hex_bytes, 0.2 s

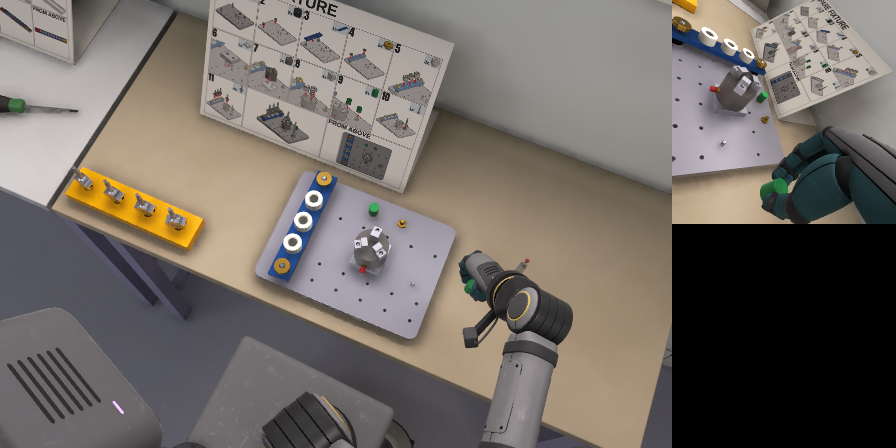R 218 1011 305, 0 100 0, -29 0 96, 12, tips 11 27 104, 16 52 105, 6 52 107. Base. Camera 1126, 1 93 38, 100 -1 0

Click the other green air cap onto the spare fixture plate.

8A09B6812803805766FFF8068197F9800800800800800800800800800
